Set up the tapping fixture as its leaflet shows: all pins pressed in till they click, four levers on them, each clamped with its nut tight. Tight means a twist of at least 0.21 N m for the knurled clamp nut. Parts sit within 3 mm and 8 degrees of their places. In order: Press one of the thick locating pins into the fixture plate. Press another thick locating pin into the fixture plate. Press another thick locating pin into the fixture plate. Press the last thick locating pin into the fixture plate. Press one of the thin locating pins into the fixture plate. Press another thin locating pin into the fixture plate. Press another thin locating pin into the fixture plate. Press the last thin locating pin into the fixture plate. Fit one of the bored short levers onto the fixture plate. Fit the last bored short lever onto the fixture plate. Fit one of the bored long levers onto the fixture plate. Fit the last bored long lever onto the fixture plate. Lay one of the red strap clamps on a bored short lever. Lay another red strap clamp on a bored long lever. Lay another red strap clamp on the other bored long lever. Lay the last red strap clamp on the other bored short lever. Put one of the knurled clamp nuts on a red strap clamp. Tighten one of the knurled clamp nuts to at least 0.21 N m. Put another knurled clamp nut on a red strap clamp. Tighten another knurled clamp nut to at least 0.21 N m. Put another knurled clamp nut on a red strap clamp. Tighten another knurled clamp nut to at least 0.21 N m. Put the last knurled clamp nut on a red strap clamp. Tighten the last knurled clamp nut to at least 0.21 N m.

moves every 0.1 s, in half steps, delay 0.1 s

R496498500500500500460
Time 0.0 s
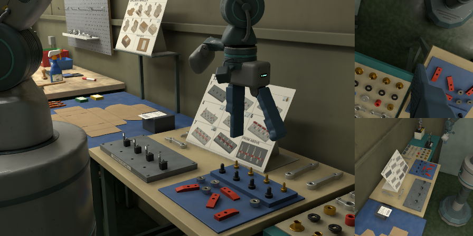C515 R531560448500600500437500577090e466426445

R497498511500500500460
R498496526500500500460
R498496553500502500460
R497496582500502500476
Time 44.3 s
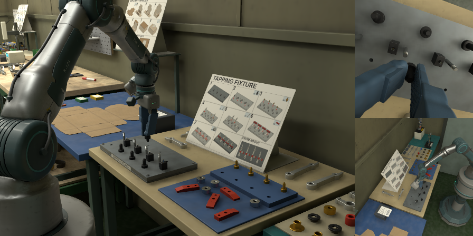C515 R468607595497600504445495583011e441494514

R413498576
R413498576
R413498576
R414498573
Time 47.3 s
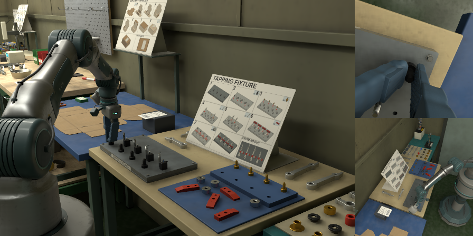C515 R431625628496600506445493583011e424522536

hold
R501506497
R501496497
R501492497
hold
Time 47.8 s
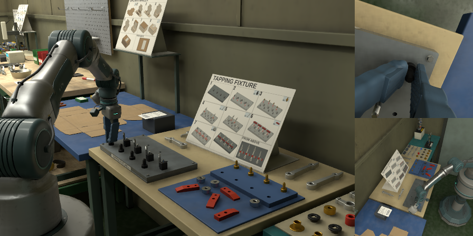C515 R431625628496600506445493583011e424523536

hold
R501496497
R501500497500500500516
hold
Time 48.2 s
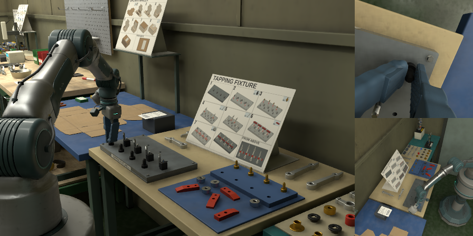C515 R431625628496600506445493583011e425522536

hold
hold
hold
hold
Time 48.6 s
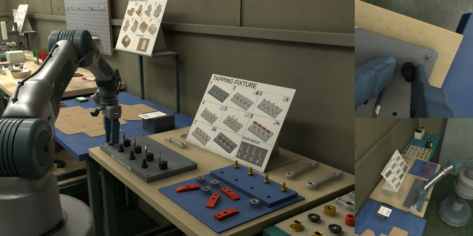C515 R431625628496600506445493583027e425522536

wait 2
R499486498
R499466498502500499497
R506440495502500499500
R517428485
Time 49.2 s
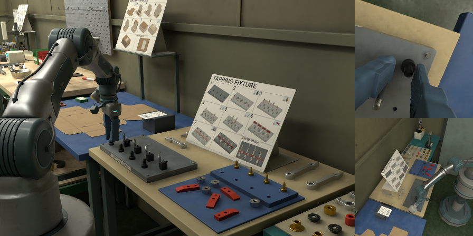C515 R431621628496600506445493583027e424521536

R544448471
R568474458
R590492447
R599494443501500502500
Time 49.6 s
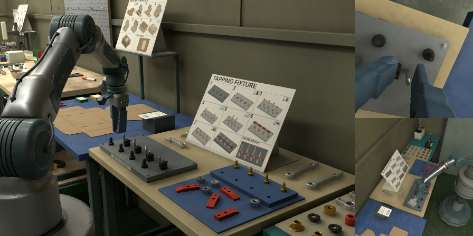C515 R444612620496600506445493583024e431510529

R601496442
R601496442
R601498442500500500500
R600498440
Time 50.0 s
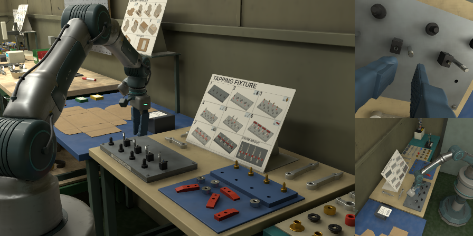C515 R463612610495600507445491583024e439506524

R600496440
R600498440500500500500
R601500442
R601500442502500499500
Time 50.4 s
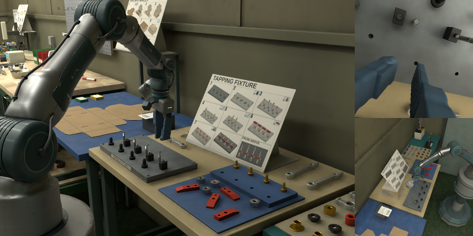C515 R484612598495600508445490583024e450502518

R601500442
R601502442
R601504442500500500500
R601502444
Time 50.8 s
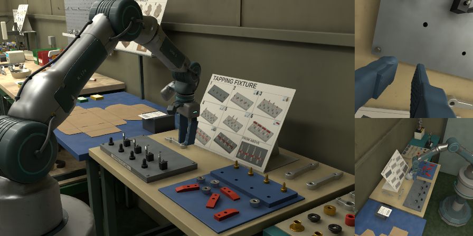C515 R505613587495599509445490583024e460502512

R601500442
R599502443500502500500
R599502443503502501500
R595502445
